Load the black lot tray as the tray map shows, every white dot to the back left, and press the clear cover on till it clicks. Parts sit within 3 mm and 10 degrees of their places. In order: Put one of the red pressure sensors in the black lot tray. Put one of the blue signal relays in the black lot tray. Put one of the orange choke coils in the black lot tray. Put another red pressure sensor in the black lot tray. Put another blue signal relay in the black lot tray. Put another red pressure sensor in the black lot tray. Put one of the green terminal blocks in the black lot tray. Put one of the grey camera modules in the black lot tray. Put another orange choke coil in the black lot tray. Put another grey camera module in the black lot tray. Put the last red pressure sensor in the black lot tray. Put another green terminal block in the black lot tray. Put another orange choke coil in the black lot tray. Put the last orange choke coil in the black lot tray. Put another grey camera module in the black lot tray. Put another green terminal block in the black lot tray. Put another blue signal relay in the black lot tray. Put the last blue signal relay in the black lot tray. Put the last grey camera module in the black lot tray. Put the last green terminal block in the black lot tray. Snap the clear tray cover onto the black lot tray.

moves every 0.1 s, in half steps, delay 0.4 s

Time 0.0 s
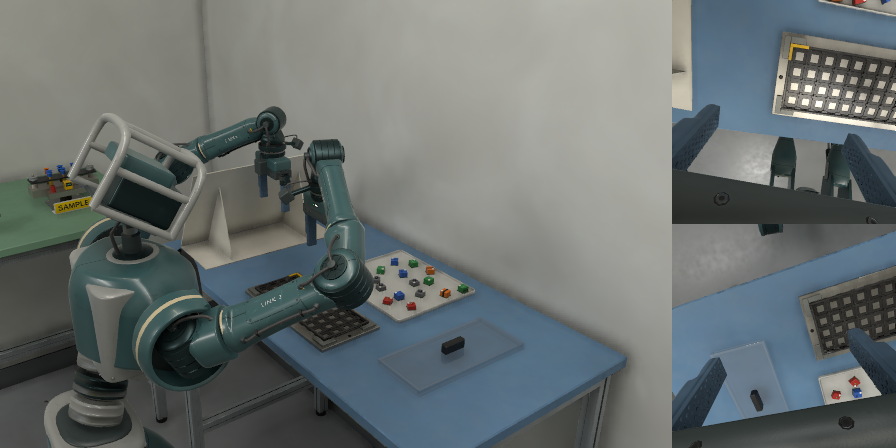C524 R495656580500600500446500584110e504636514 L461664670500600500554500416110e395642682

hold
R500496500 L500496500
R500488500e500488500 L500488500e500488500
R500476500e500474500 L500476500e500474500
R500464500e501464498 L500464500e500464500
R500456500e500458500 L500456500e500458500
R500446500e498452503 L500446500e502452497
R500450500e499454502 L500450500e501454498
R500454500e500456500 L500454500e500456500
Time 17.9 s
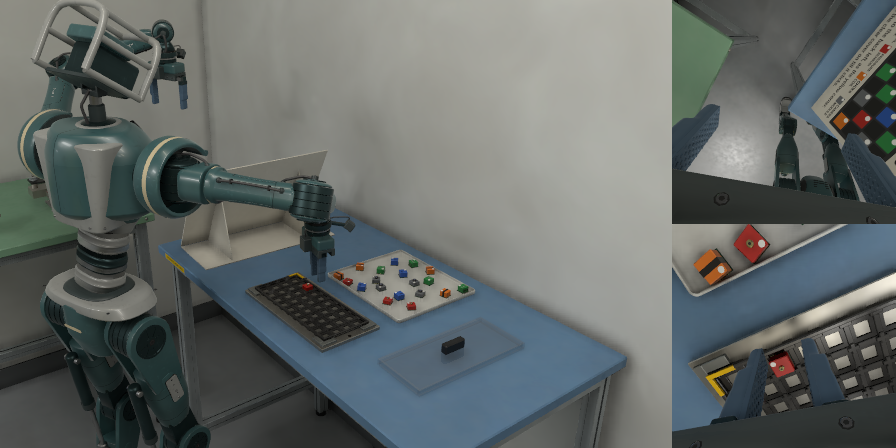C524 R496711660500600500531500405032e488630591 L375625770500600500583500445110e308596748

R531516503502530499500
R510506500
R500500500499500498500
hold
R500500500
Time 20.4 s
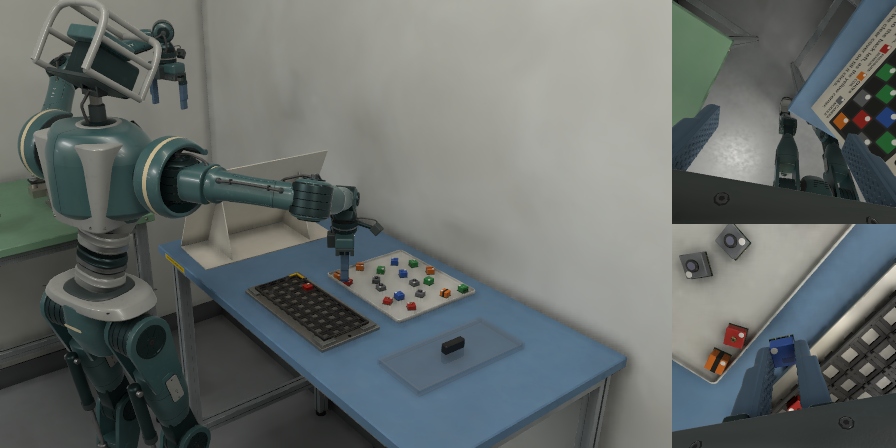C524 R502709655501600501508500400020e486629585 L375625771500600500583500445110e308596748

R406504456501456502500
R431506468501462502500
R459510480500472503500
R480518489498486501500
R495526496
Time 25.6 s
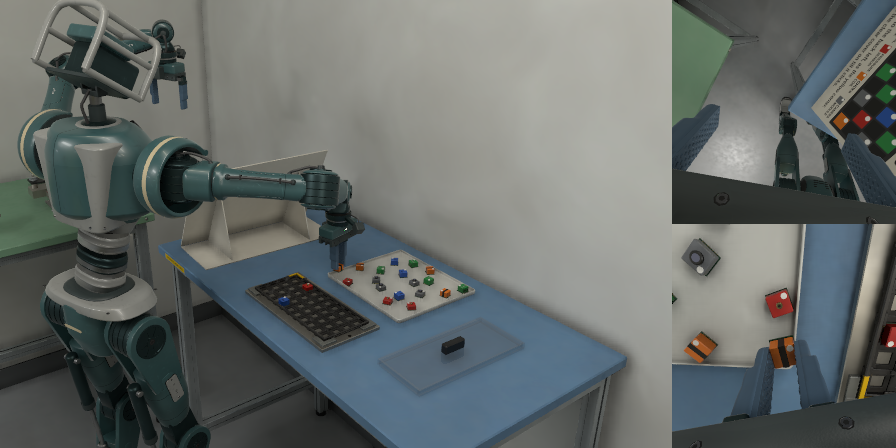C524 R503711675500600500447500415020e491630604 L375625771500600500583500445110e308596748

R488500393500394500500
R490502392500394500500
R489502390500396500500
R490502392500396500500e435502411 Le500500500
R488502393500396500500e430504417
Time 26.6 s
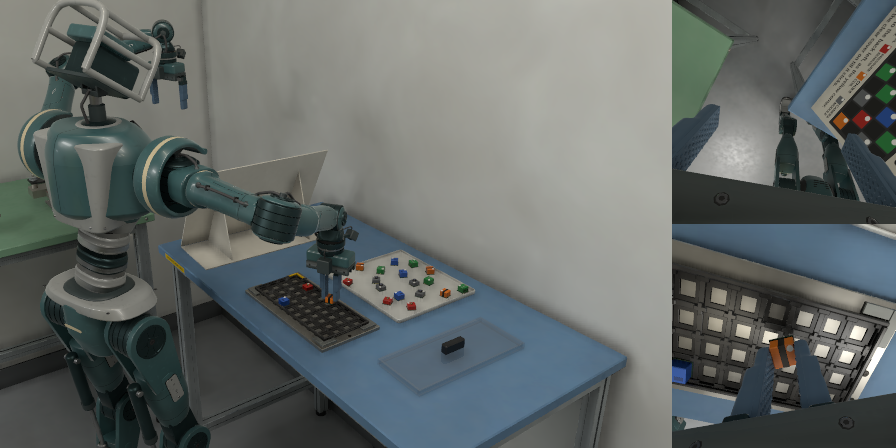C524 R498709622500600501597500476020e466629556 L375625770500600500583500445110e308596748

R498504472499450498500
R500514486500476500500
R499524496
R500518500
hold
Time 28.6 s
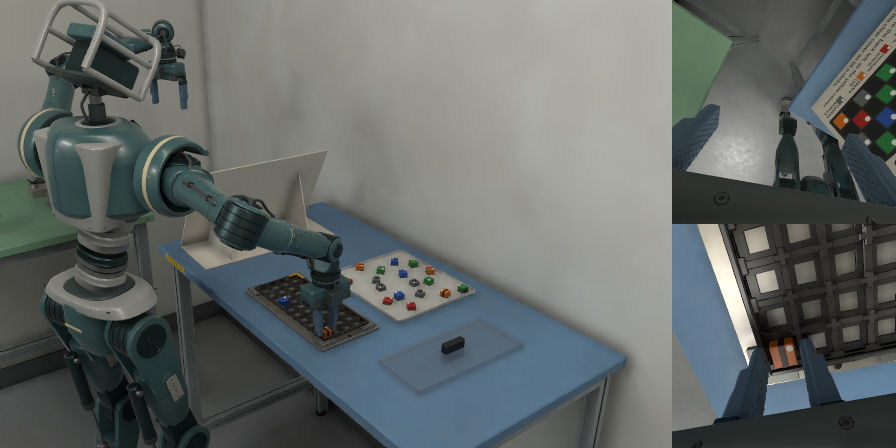C524 R496717602500600500580500560029e456626549 L375625771500600500583500445110e308596748

R532480521498512501500e522510514
R562490542498520501500e551516538
R588496558500526500500e573516559
R608498570500528500500
R613502574499528498500
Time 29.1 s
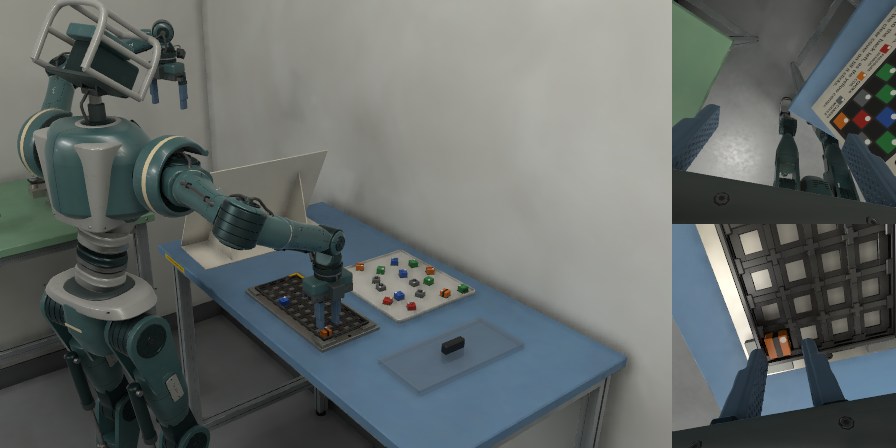C524 R499712604500600500583500556032e457626549 L374625770500600500584500445110e308596748

R616504577499528498500
R615504576499528498500
R611504571500528497500
R599506565500528497500
R575508547499524498500
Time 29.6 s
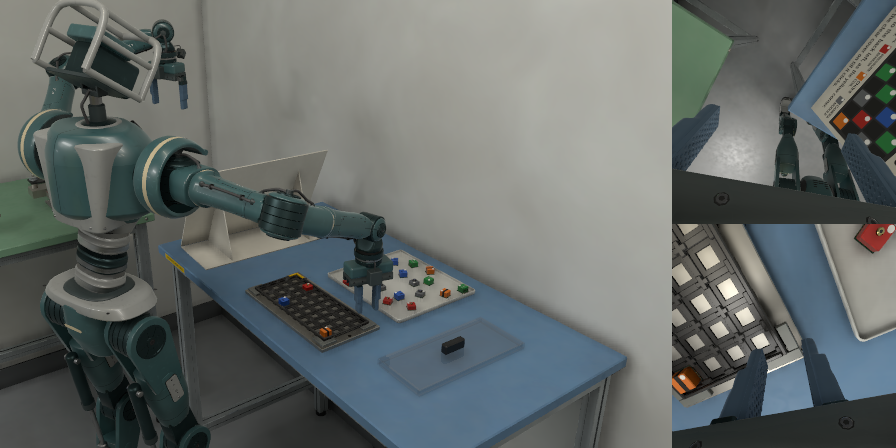C524 R526712622499600500594501534032e479629571 L375625771500600500583500445110e308596748

R548510530499516498500
R522506511500508497500e507500531
hold
hold
hold
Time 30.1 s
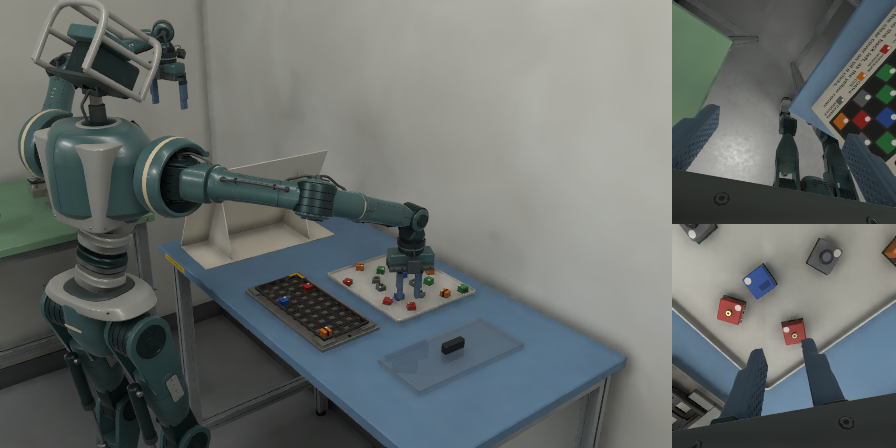C524 R549713637499600500599501512032e490632598 L375625771500600500583500445110e308596748

R500502500
hold
R500512500
R498532501500498500500
R500538503
R500528503
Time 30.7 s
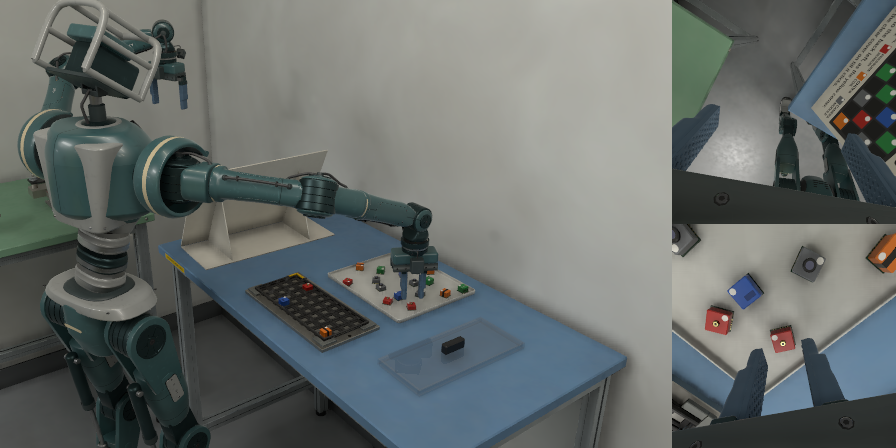C524 R549714638500600500599500511032e490632599 L375625771500600500583500445110e308596748

R500512500500500500484
hold
R500500500
hold
hold
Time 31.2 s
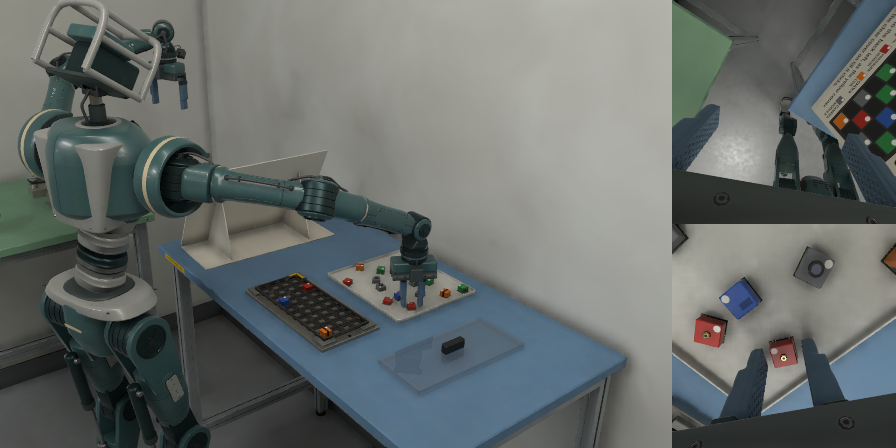C524 R549720638500600500599500512032e491635602 L375625771500600500583500445110e308596748

hold
R500490500
R500470500
R492456496500506500500
R479458491500518500500
R455468478500534500500
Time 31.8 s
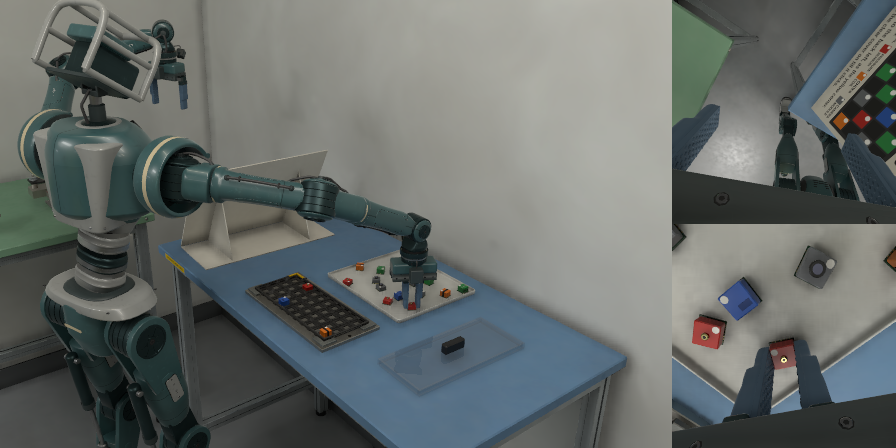C524 R549720638500600500599500512020e491634602 L375625771500600500583500445110e308596748

R427480463500546500500
R405492452501552502500
R393498448501554502500
R389502446500556503500
R386504446500556503500
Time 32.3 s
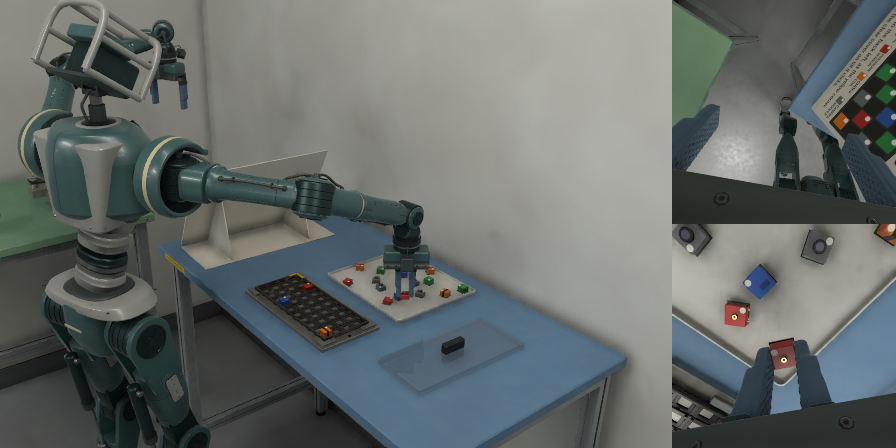C524 R540710633501600500599499489020e487629587 L375625771500600500583500445110e308596748

R392504447501556502500e431506419
R395504449501556502500
R415506459501550502500
R443508472500540503500
R470514485500526503500
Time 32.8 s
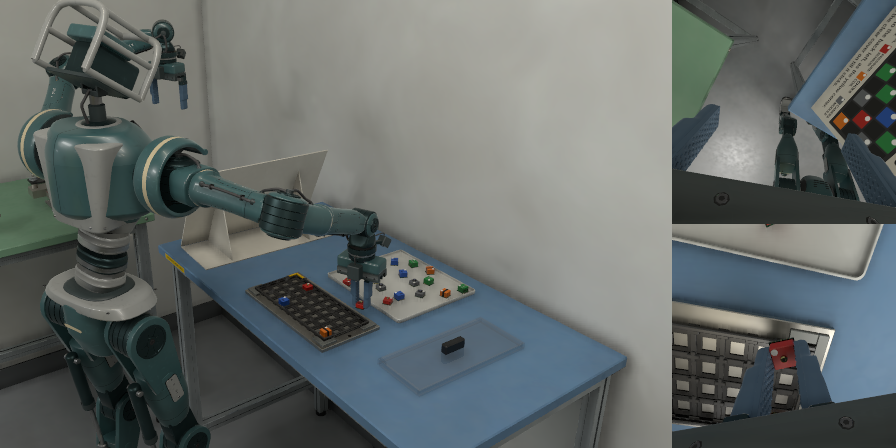C524 R511711619501600500582499442020e471629561 L375625771500600500583500445110e308596748

R488524494
R498524497
hold
R500502500500500500500
hold
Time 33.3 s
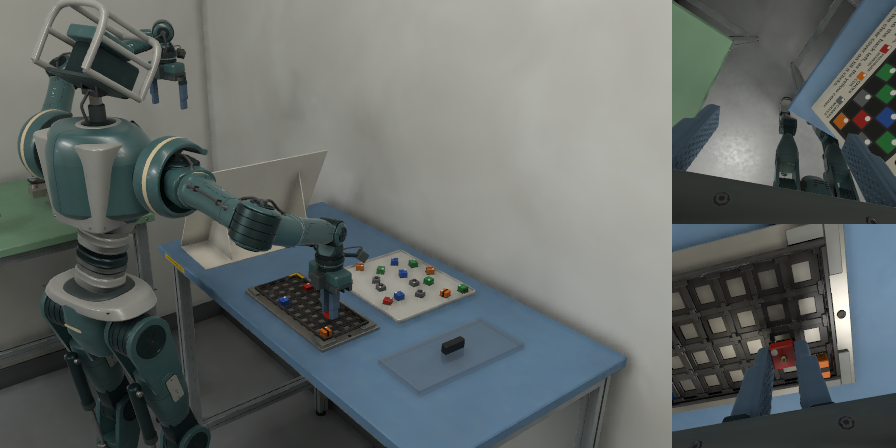C524 R498714612500600500560500420020e463629553 L375625771500600500583500445110e308596748

hold
R498506501
R500512503
R498512501
R498510501
R500506500
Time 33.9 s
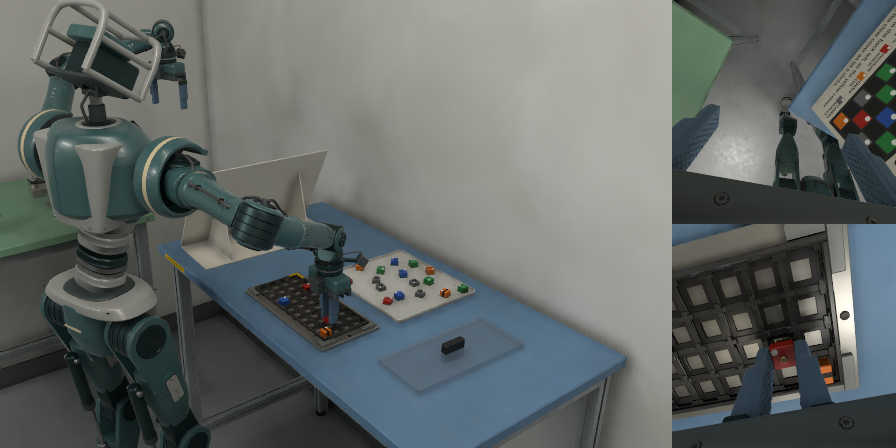C524 R498716612500600500560500420020e463628554 L375625771500600500583500445110e308596748

R500504500500500500514
R500502500500500500509
hold
hold
R500496500
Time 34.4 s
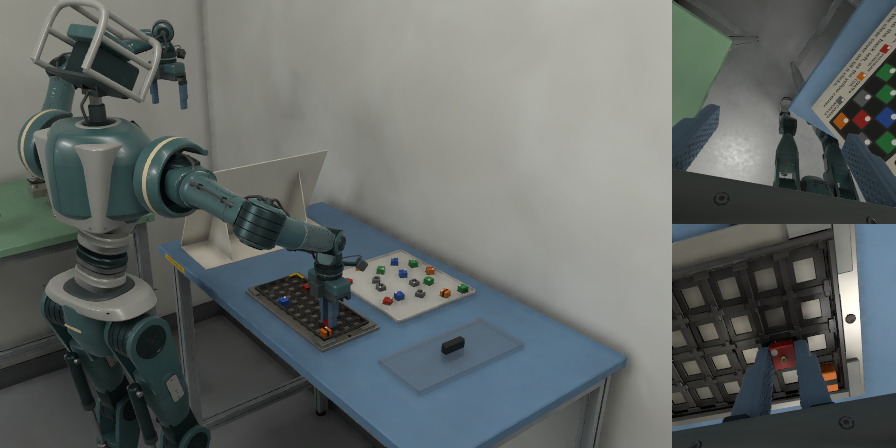C524 R498718613500600500560500420024e464628555 L375625771500600500583500445110e308596748

R500480500
R501466502500502500503
R512468511e497508500
R528480522500504500500
R553490544500506500500
R575496562498506501500
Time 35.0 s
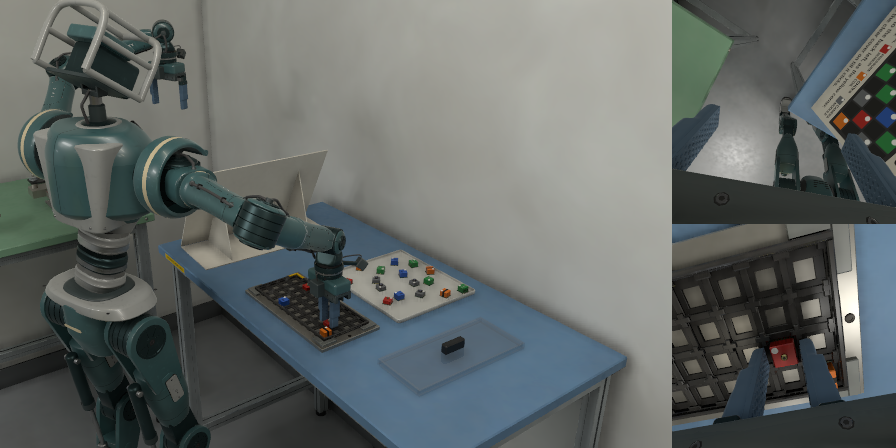C524 R498716613500600500560500420029e463628554 L375625771500600500583500445110e308596748

R589498574500506500500
R595502580500506500500
R598504580499508498500
R598506580499508498500
R592510575499506498500
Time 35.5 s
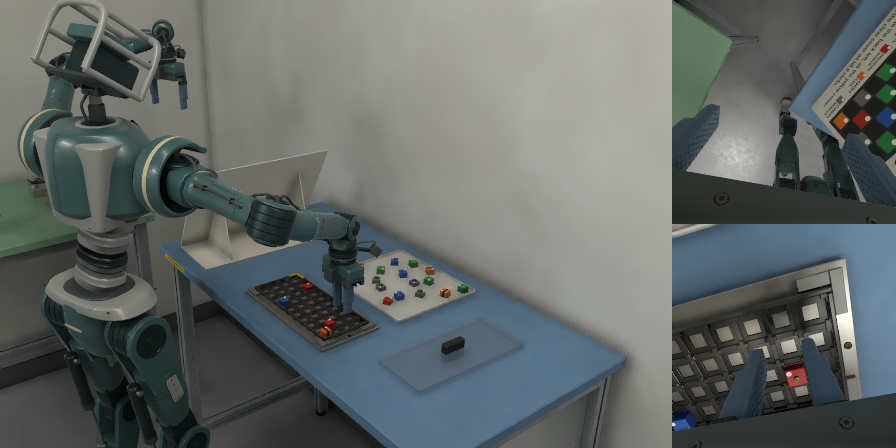C524 R510712623500600500556500417032e476629566 L375625770500600500583500445110e308596748

R586512569500506497500
R562516549500506497500
R539516531500504497500
R519510513e506500533
R507504503e501498509
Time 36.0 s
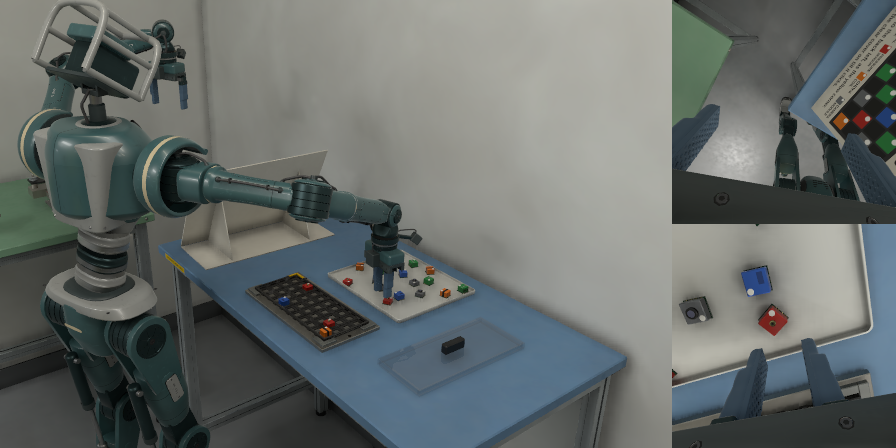C524 R535713645499600500551500414032e490630596 L375625771500600500583500445110e308596748

Re501496502
hold
hold
R498514501
R498524501500498500500
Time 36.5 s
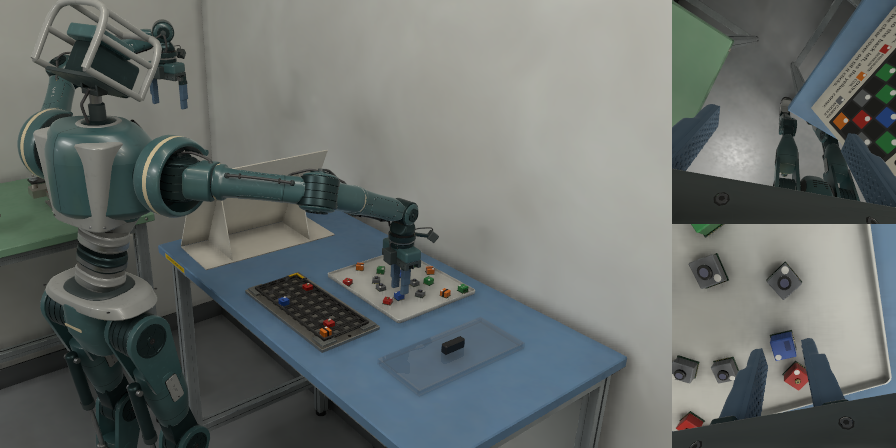C524 R543716651500600500549500413032e491632604 L375625771500600500584500445110e308596748

R498522501
R500514500500498500484
hold
hold
R500500500
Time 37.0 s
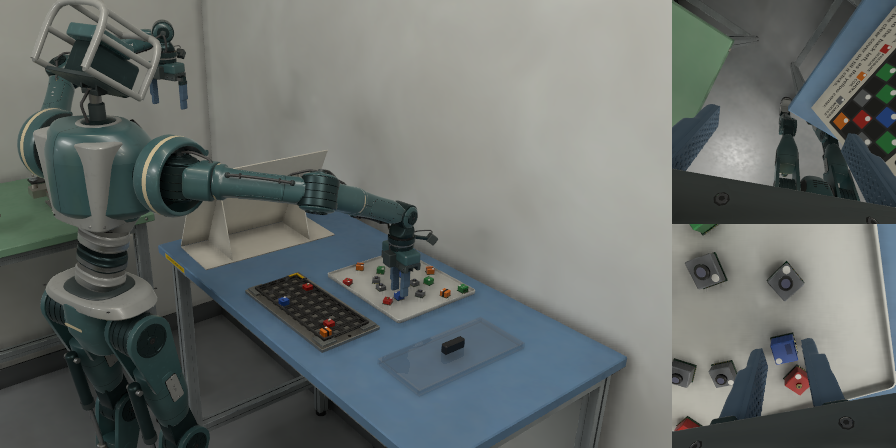C524 R543719651500600500549500413032e491633606 L375625771500600500583500445110e308596748

R500498500
R500480500
R497462500500504500500
R483456490500524500500
R463460475500548500500
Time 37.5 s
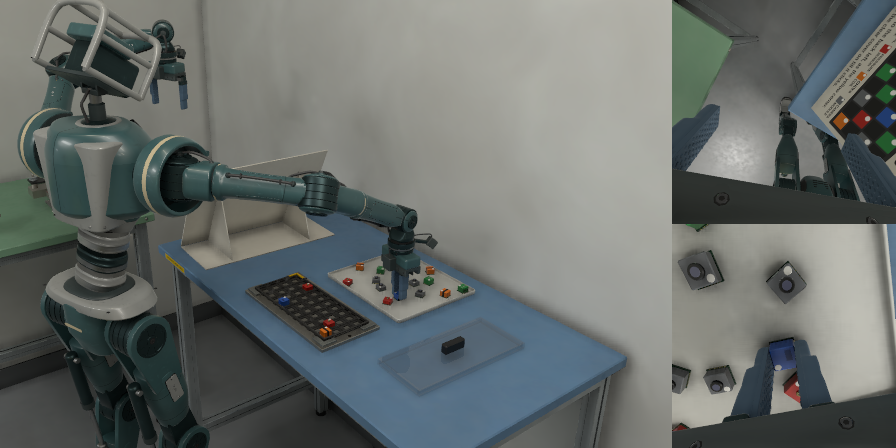C524 R543720651500600500550500413020e491633606 L375625771500600500583500445110e308596748

R434474456500570500500
R407488441501584502500
R391498432501590502500
R387502430501592502500
R389506429500594503500e437510400
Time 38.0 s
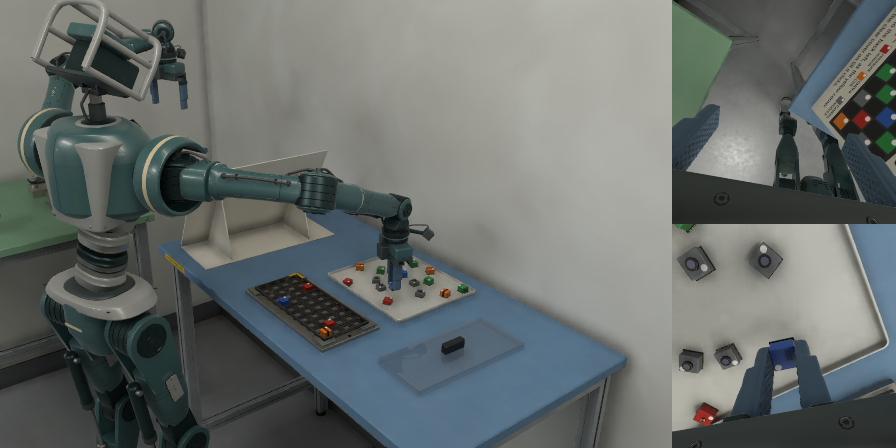C524 R535710646501600500520500402020e489628593 L375625771500600500583500445110e308596748

R394506433500590503500e435514411
R418508450500578503500
R448510468500562503500
R476520483500536503500
R493526493
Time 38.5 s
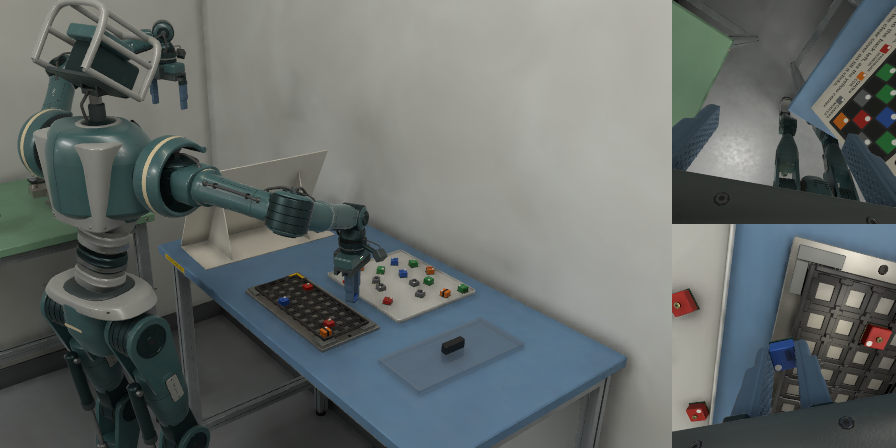C524 R506711627501600500440501420020e474630564 L375625771500600500584500445110e308596748

R499518498
R501506502
hold
hold
hold
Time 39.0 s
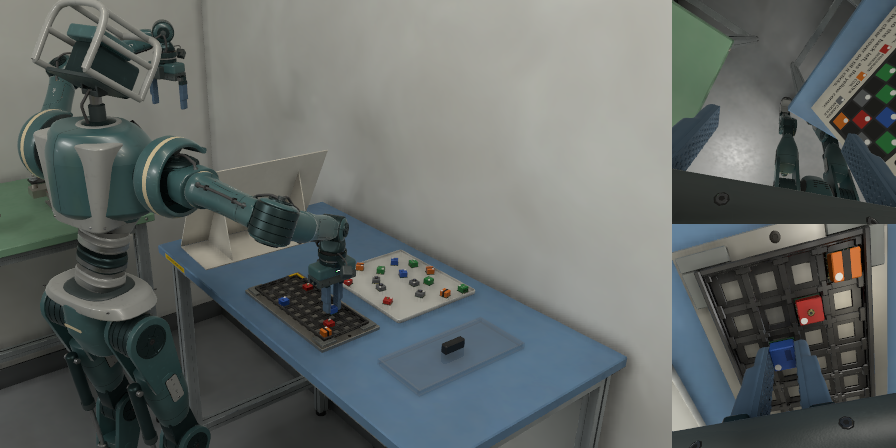C524 R499715623500600500420500440020e471630561 L375625771500600500583500445110e308596748

R500506500
R500512503
R500512503
R498510501
R499506498
R500504500500500500514
R500502500500500500509
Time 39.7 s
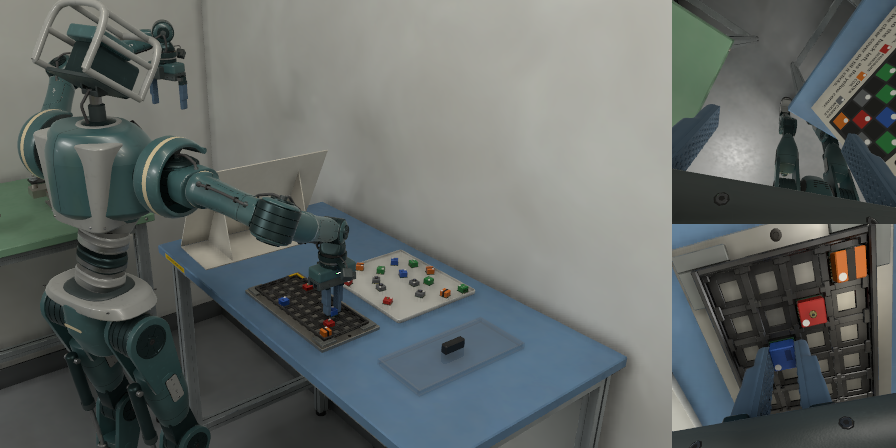C524 R499717623500600500420500440020e472630562 L375625771500600500583500445110e308596748

hold
hold
R501496502
R501482502
R504466502502498499503
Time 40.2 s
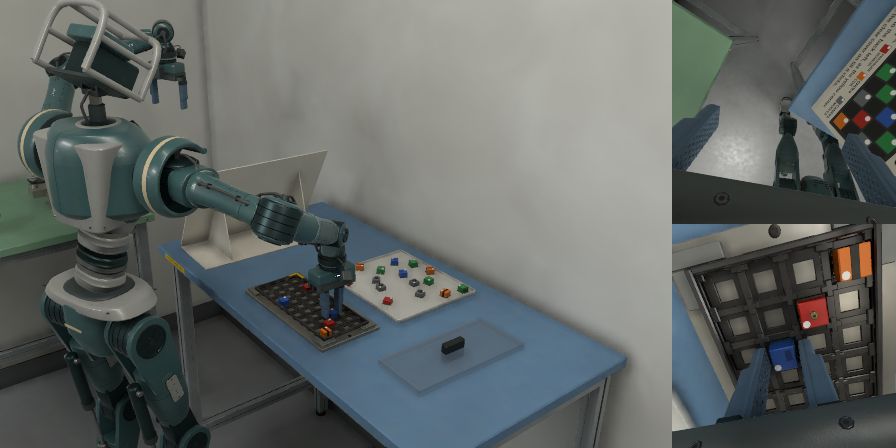C524 R499718623500600500420500440029e472630562 L375625771500600500583500445110e308596748

R522468511500488500500
R546478527500476500500
R577492546500468500500
R601500561500462500500
R613506567499460498500
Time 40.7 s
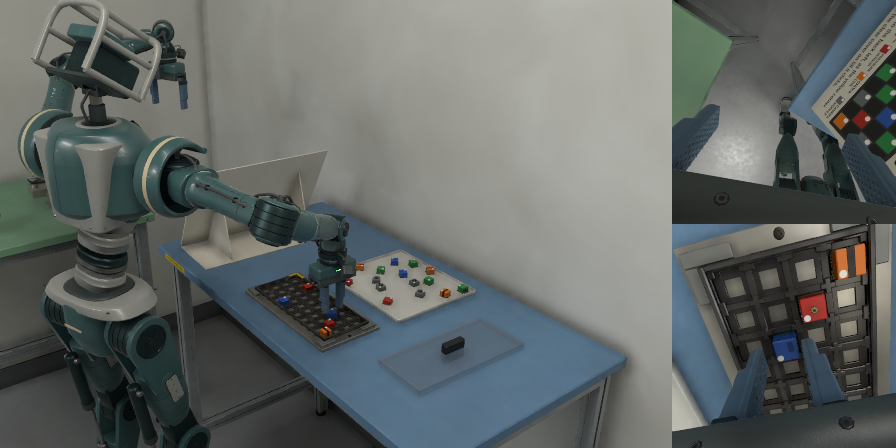C524 R501713624500600500422500437032e471630561 L374625770500600500583500445110e308596748

R612510565499460498500
R588516553499464498500e542498595
R561520535499472498500
R533512519500484497500
R511506505
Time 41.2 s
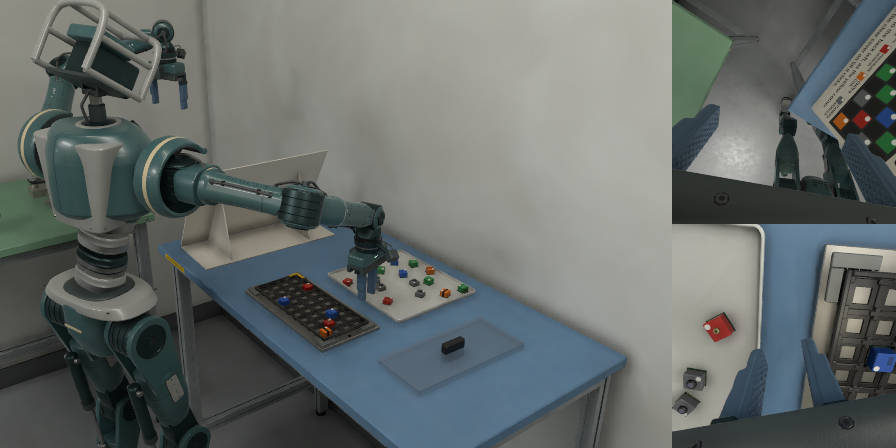C524 R527713640499600500448500415032e486629584 L375625771500600500583500445110e308596748

hold
R500500497500500500500
hold
hold
R498516501500498500500
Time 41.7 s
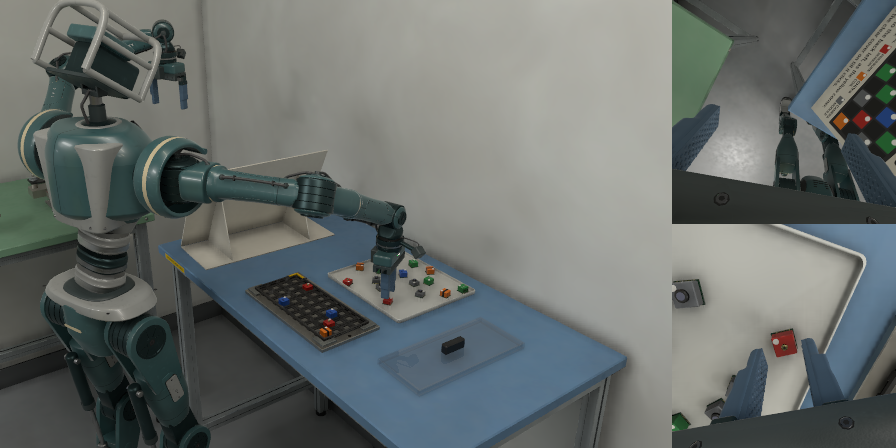C524 R535715645500600500460500408032e489629594 L375625770500600500583500445110e308596748

R498528501
R500526500
R500516500500500500484
hold
hold
hold
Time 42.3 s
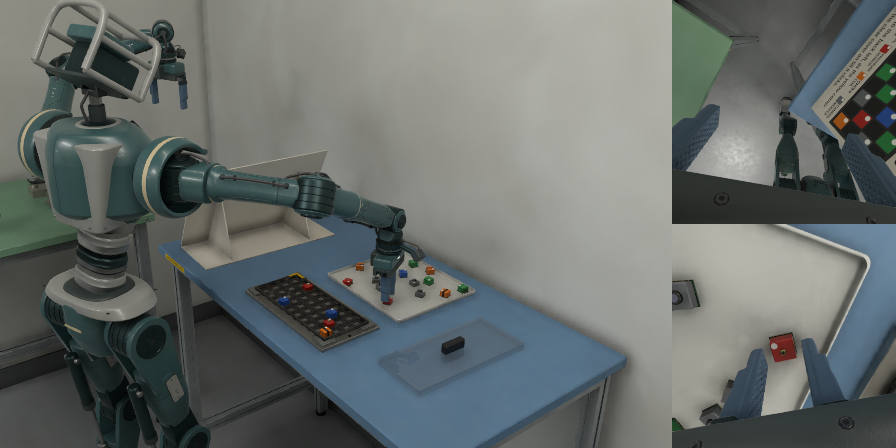C524 R535719645500600500461500408032e490630596 L375625771500600500583500445110e308596748

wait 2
R500498500
R500480500
R497462500500498500500
R486456498500486500500
R468460496500474500500
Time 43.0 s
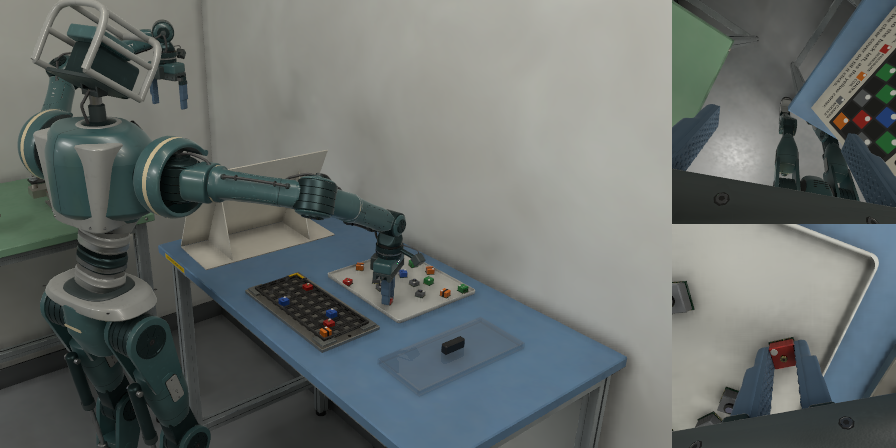C524 R535720645500600500461500408020e490631596 L375625771500600500583500445110e308596748

R438474492500462500500
R409486489501450502500
R392496486501446502500
R382500483500446503500
R380504482500446503500
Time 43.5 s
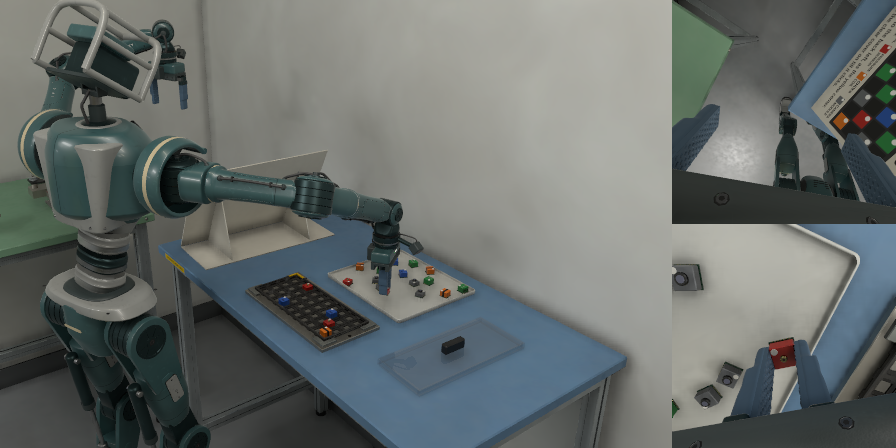C524 R530711644501600500473500404020e487628587 L375625771500600500583500445110e308596748

R382504483501446502500
R386504485501446502500
R396504485500446500500
R424506490498456501500
R454510493500468503500
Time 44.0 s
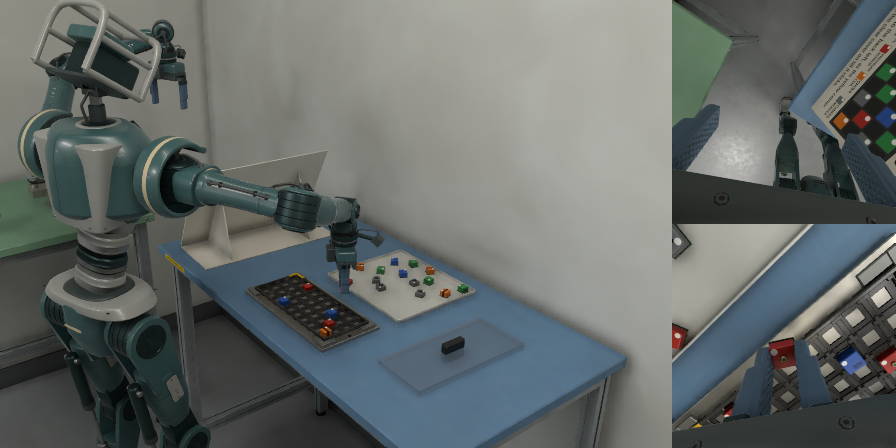C524 R500711640500600500523500403020e479629571 L375625771500600500583500445110e308596748

R479520498500482503500
R493526497
R499518498
hold
hold
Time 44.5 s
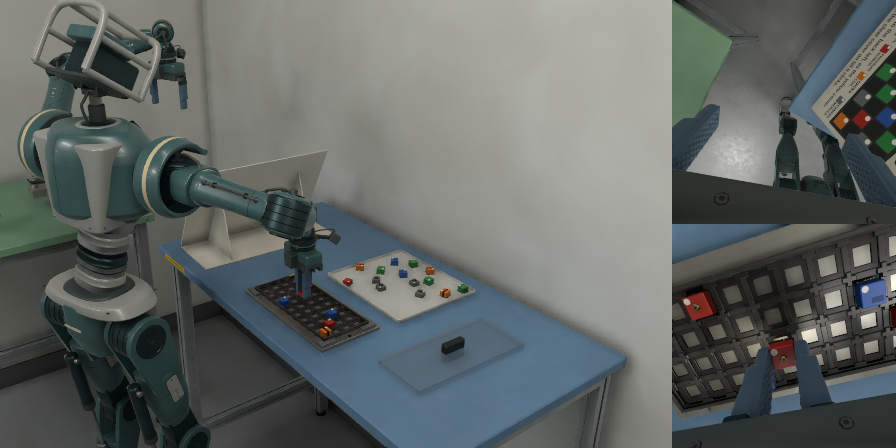C524 R480713637500600500559500419020e477629568 L375625771500600500583500445110e308596748

hold
R501506502
R500512503
R498512501
R500510500
R500508500
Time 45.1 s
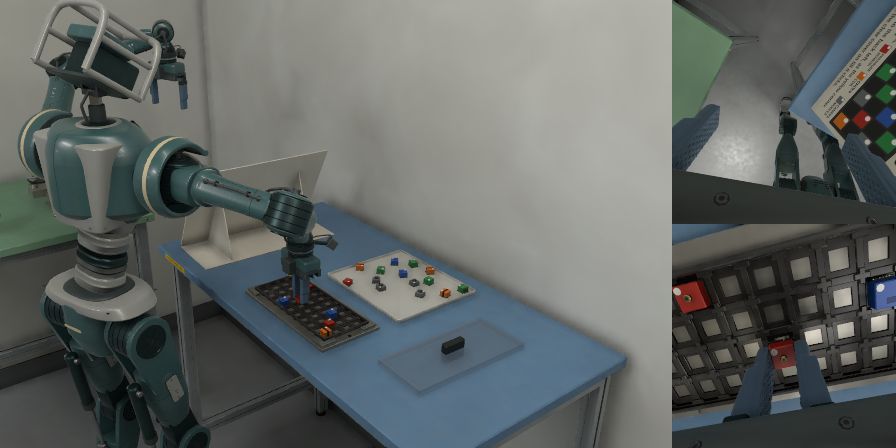C524 R480716637500600500560500420020e478629569 L375625771500600500583500445110e308596748

R500504500500500500515
R500502500500500500509
hold
hold
R498496501
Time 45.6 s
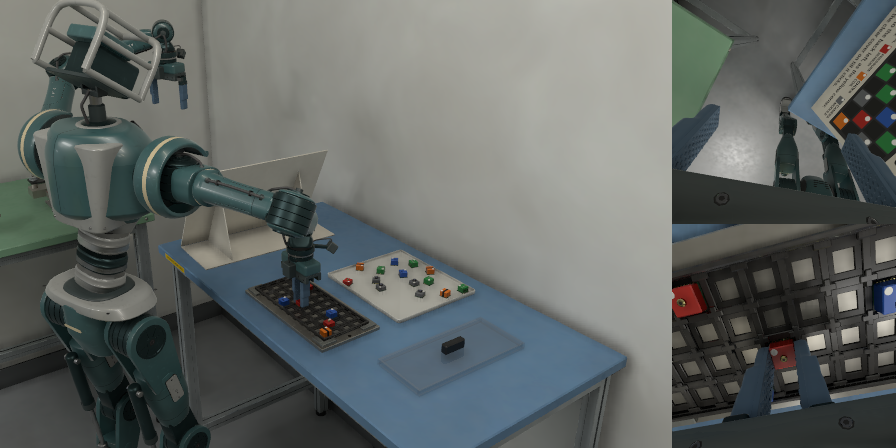C524 R480719637500600500560500420021e478629570 L375625771500600500583500445110e308596748

R498480501
R501464502502498499503
R511468509500494500500
R525480522500488500500
R546490544500478500500
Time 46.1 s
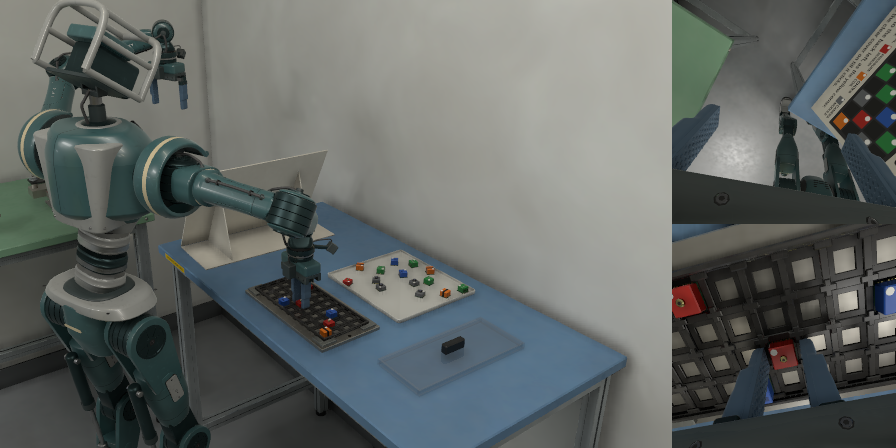C524 R480718637500600500560500420029e478629570 L375625771500600500583500445110e308596748

R568496562500472500500
R585498579500470500500e546492585 Le500500500
R594500588500470500500
R602500592500470497500
R599506592499470498500
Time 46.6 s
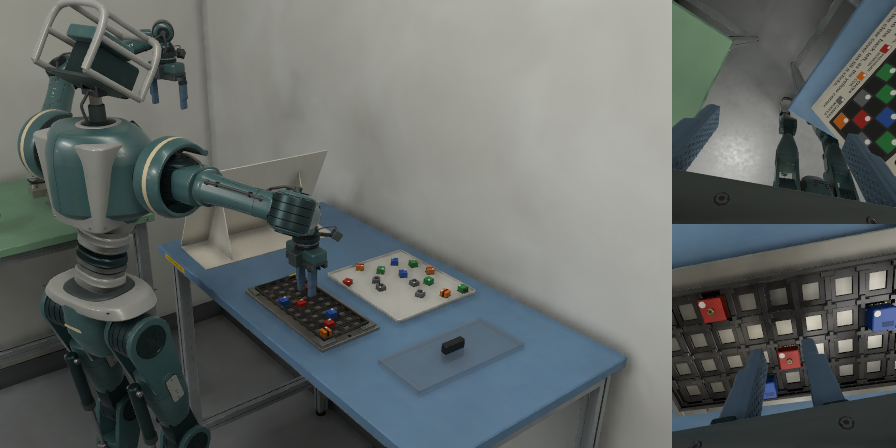C524 R487712644500600500569500428032e482629576 L375625770500600500583500445110e308596748

R600506593499470498500
R599508592502470499500
R590512583502470499500
R577514571500470497500
R555516550500476497500
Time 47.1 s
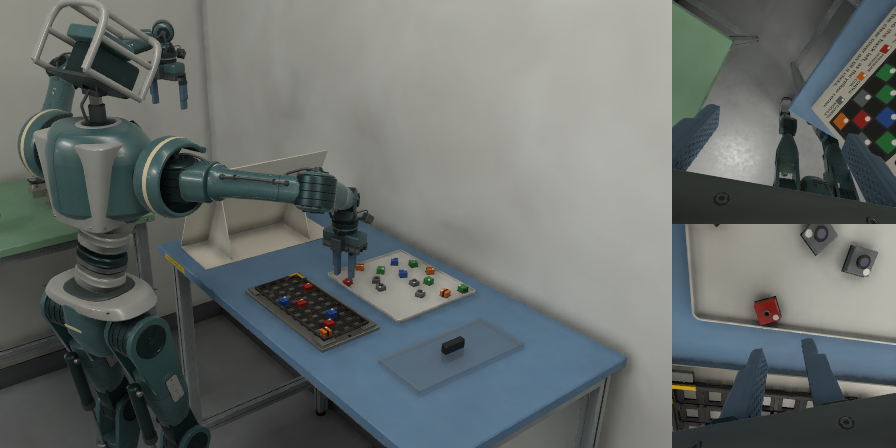C524 R512712668499600499586500450032e491628606 L375625770500600500583500445110e308596748

R534516530500484497500
R515512511499492498500
hold
R502502499
hold
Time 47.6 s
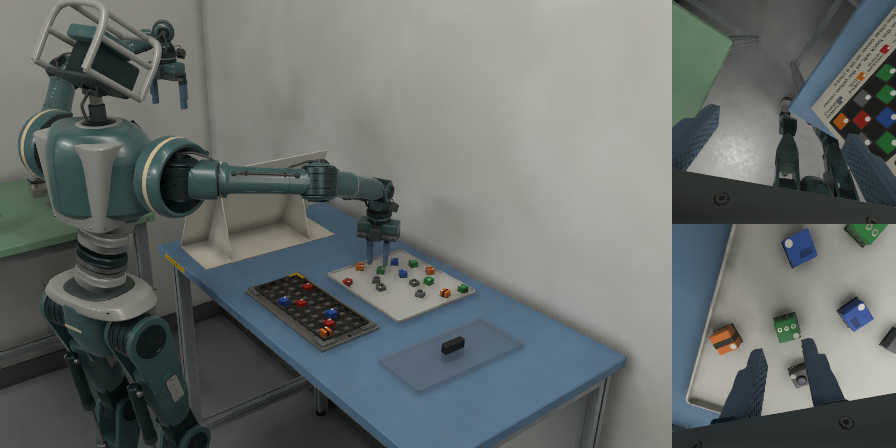C524 R532714687499600500596501473032e490635630 L375625771500600500583500445110e308596748

hold
R497514500
R497526500
R498524501
R498514501500498500484
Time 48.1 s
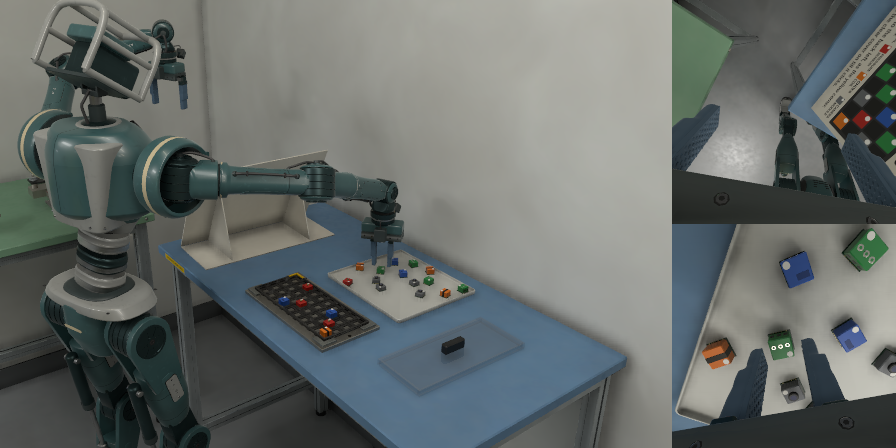C524 R533715687500600500597500475032e489636632 L375625771500600500583500445110e308596748

hold
R500502500
hold
R500496500
R500480500
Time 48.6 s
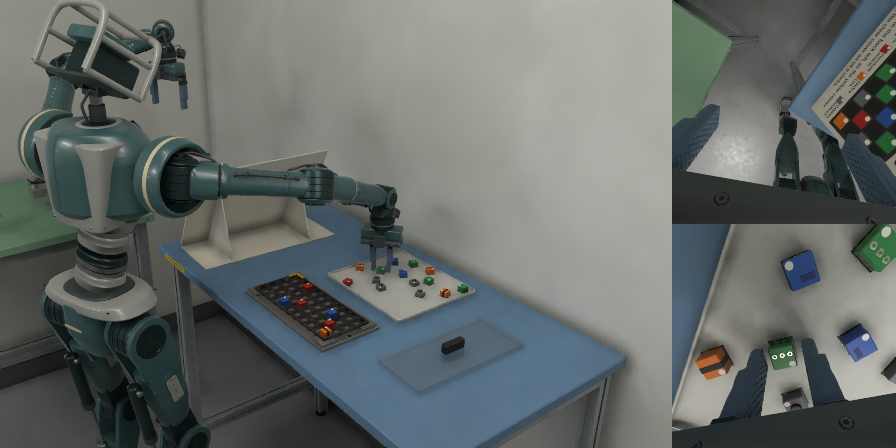C524 R533720687500600500597500475027e489638633 L375625771500600500583500445110e308596748

R499462498500498500500e506474484
R491458491500484500500e509464474
R482464478501466502500
R464476459501438502500
R446488440498416501500
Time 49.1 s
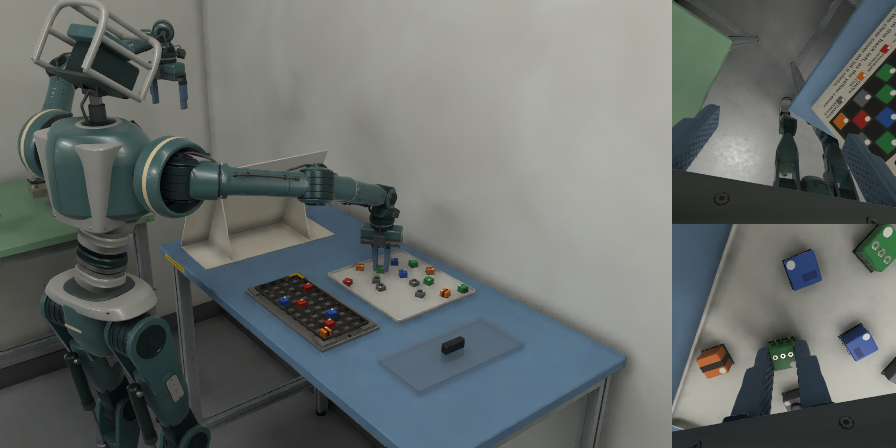C524 R533717688500600500597500476020e489636631 L375625771500600500583500445110e308596748

R429492420498406501500
R417496407500404503500
R411498401500402503500
R410500400500402503500
R410502400500404503500
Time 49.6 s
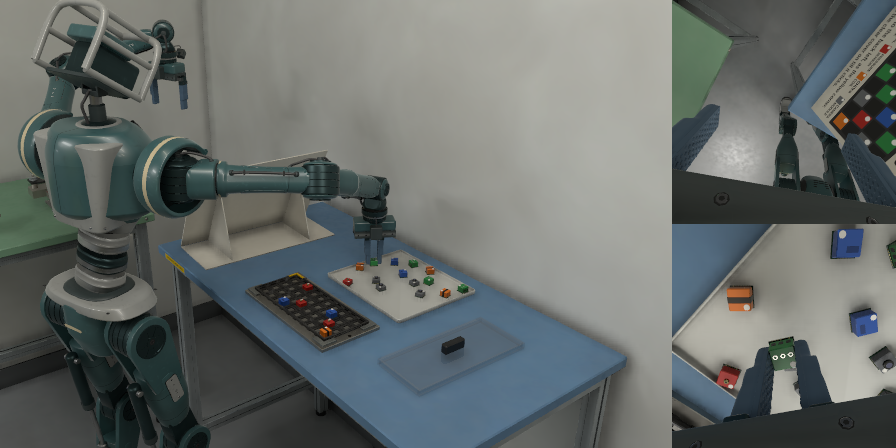C524 R524710677501600500596499527020e492628611 L375625771500600500583500445110e308596748

R410504400500404503500
R411504401498402501500
R413504405500402500500
R423504415500402500500e434504414
R438504429498408501500e442506431
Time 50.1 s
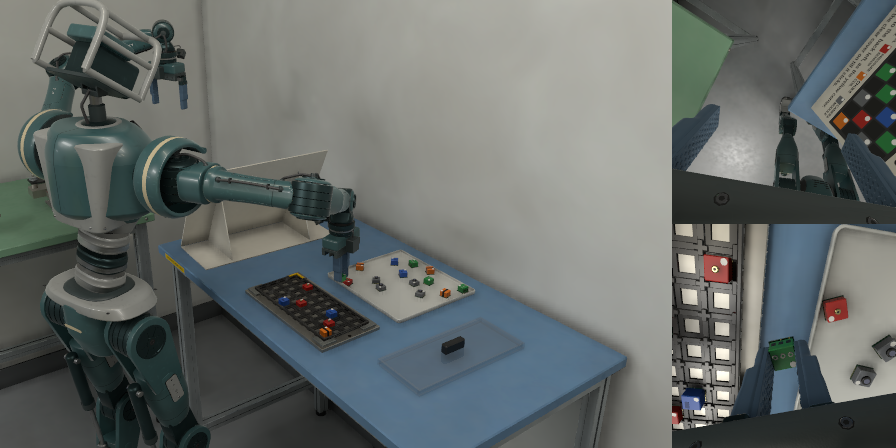C524 R500710651500600501539499592020e484629579 L375625771500600500583500445110e308596748

R458504451498428501500
R474508470498450501500
R488518486500474500500
R497526495
R500518500
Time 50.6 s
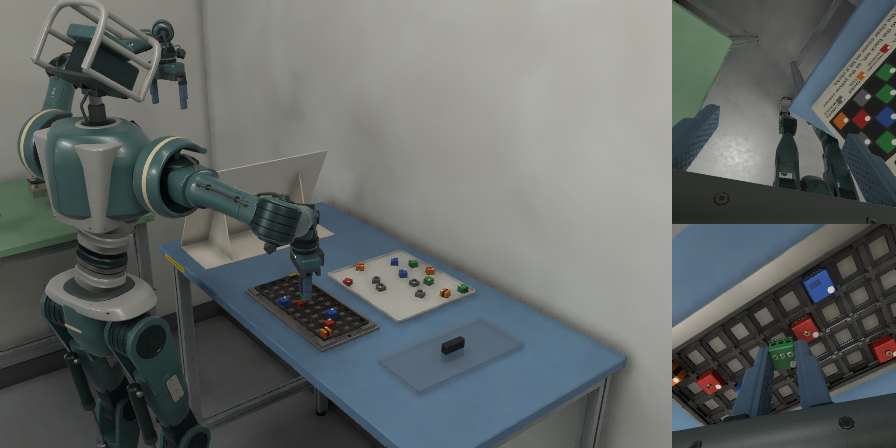C524 R480711629500600500454500589020e468630558 L375625770500600500583500445110e308596748

hold
R500500500
hold
hold
R500506500
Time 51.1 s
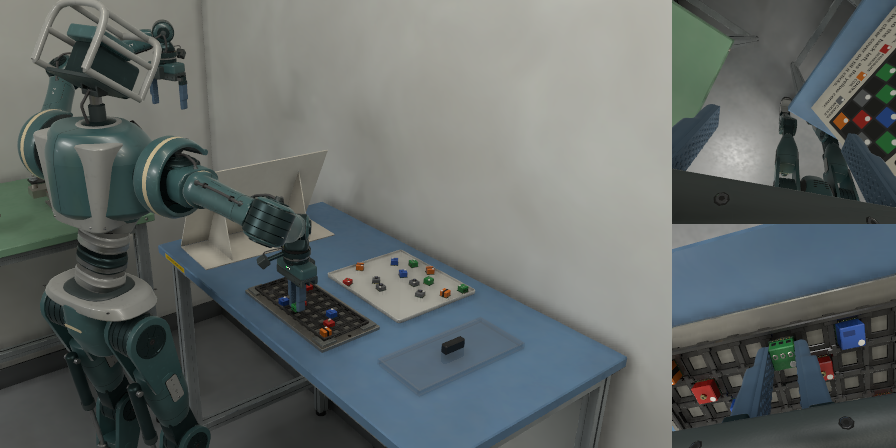C524 R478715626500600500440500580020e468629558 L375625771500600500583500445110e308596748

R501512502
R501514502
R501512502
hold
R500504500500498500515
R500502500500500500509
